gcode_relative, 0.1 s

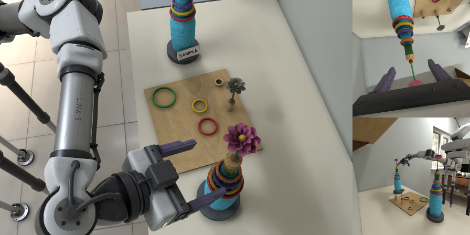R 734 -433 345, 84 30 -45, -34 94 0, 85. Camera 682 -585 817, 4 47 -88, 99 -14 -3

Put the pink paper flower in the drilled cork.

G91 G1 X-8.8 Y-0.2 Z0.4 A0.0 B-0.2 C-1.8 S99.1
